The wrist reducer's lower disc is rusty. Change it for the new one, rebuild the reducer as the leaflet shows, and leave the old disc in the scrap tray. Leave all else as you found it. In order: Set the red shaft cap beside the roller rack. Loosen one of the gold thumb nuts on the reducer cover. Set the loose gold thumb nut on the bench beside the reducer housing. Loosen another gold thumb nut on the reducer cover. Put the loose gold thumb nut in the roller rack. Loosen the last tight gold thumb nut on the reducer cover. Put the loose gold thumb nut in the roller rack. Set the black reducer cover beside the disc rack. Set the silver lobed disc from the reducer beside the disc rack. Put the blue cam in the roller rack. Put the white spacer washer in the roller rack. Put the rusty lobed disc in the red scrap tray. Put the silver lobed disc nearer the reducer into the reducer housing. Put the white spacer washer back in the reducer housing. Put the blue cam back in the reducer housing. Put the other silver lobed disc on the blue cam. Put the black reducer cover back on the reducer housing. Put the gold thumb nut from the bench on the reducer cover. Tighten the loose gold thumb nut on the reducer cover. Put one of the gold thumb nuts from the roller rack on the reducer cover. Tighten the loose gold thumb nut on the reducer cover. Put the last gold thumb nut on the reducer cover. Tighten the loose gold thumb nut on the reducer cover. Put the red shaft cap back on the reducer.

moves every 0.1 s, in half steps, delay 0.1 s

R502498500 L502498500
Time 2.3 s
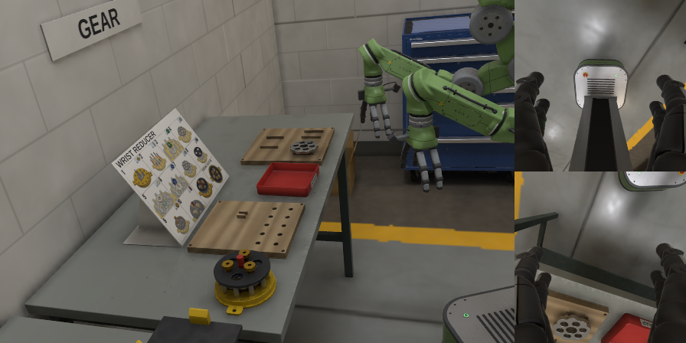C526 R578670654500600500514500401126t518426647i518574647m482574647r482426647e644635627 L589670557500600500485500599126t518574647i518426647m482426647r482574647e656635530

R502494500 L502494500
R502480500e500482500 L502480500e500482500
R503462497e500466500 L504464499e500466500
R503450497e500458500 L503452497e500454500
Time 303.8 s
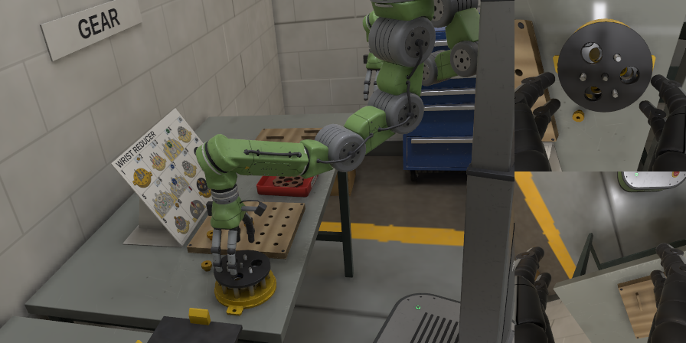C526 R591655701500600500444500417126t518426647i518574647m482574647r482426647e622621636 L462671492500600501470500404110t518567647i518441646m482442647r482559647e530626522

L438494556500508500500t500490500i500512500m500511500r500489500
L435498559500508500500t500491500i500513500m500511500r500488500
L438508556499508502500t500491500i500512500m500512500r500488500
L449530546499506502500t500491500i500512500m500512500r500488500
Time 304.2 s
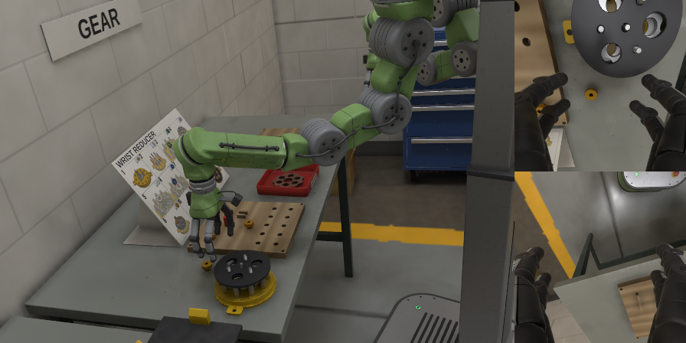C526 R591655701500600500444500417126t518426647i518574647m482574647r482426647e622621636 L446670506501600500464501407080t518553647i518458646m482456647r482543647e518621527

L464552534499504502500t500490500i500512500m500512500r500488500
L483564516t500490500i500512500m500512500r500488500
L497562503t500490500i500512500m500512500r500488500
L504536499501500504500t500489500i500512500m500513500r500488500
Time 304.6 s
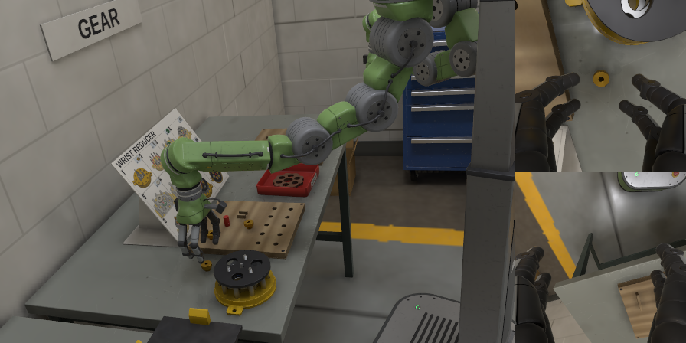C526 R591655701500600500444500417126t518426647i518574647m482574647r482426647e622621636 L439682512502600500461501408054t518541647i518472647m482470647r482529647e514623528

L504512499t500488500i500511500m500512500r500488500
Lt500487500i500505500m500506500r500494500
Lt500487500i500504500m500505500r500495500
Lt500490500i500501500m500502500r500499500
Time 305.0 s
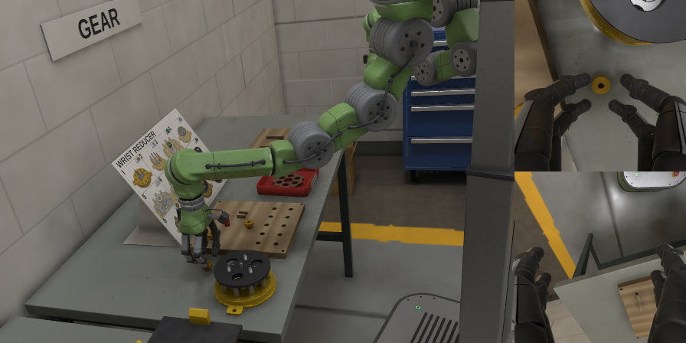C526 R591655701500600500444500417126t518426647i518574647m482574647r482426647e622621636 L439685512500600500461500408028t518526647i518482647m482482647r482518647e515625528

Lt500496498i500508497m500509497r500491497
Lt500497500i500501500m500501500r500499500
Lt500496499i500503499m500504499r500496499
Lt500490497i500509497m500509496r500490496
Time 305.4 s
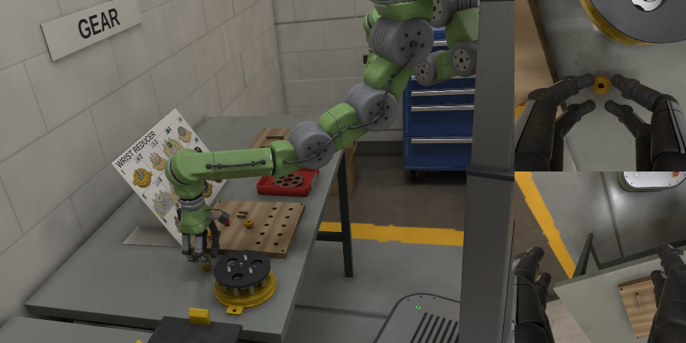C526 R591655701500600500444500417126t518426647i518574647m482574647r482426647e622621636 L439685512500600500461500408017t518520646i518487645m482487646r482513646e515625528

Lt500498500i500498501m500497500r500502500
Lm500495501r500505501
L502512501
L502528499
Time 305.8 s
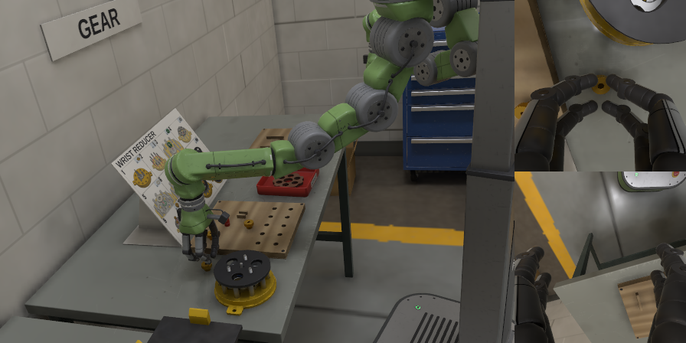C526 R591655701500600500444500417126t518426647i518574647m482574647r482426647e622621636 L439685512500600500461500408012t518515646i518487646m482487645r482512645e515625528

L502530499
L502522501
L502510501500502500500
hold
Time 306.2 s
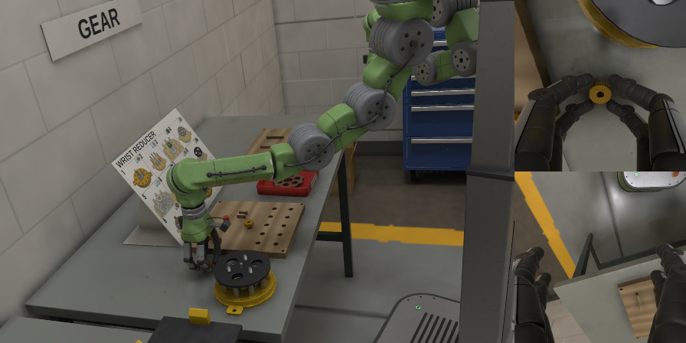C526 R591655701500600500444500417126t518426647i518574647m482574647r482426647e622621636 L439691512500600500461500408016t518516646i518484647m482484646r482516646e515626528

hold
hold
L502498501t500495500i500505500m500504500r500496500
hold
Lt500495500i500505500m500504500
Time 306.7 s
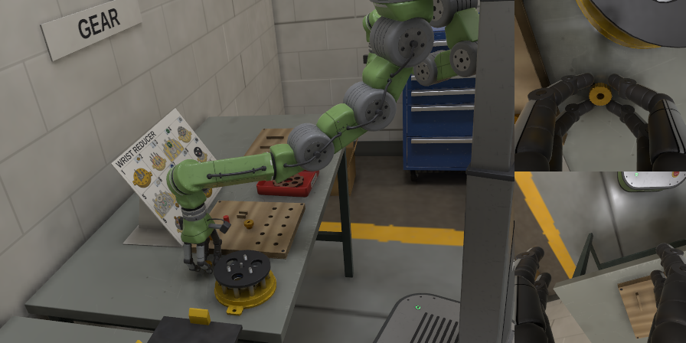C526 R591655701500600500444500417126t518426647i518574647m482574647r482426647e622621636 L439692512500600500461501408012t518514647i518486647m482486646r482515646e514626528

Lt500495500i500505500m500504500r500496500
Lt500495500i500505500m500504500r500496500
Lt500495500i500505500m500504500r500496500
Lt500495500i500505500m500499500r500496500
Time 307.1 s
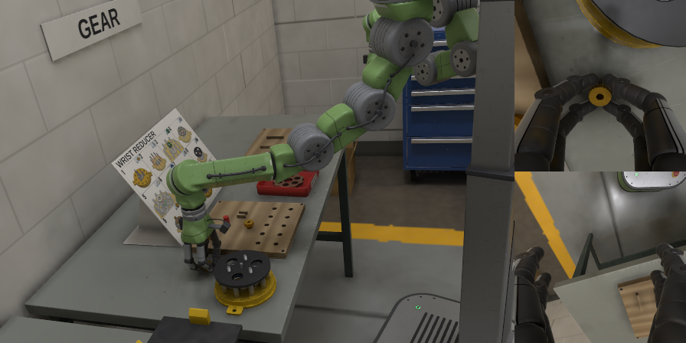C526 R591655701500600500444500417126t518426647i518574647m482574647r482426647e622621636 L439692512500600500461501408003t518509647i518491647m482489647r482511646e514626528

Lr500495500
Li500504499r500494500
Lt500496498i500506497m500504498r500497498
Lt500492496i500512494m500511496r500491495
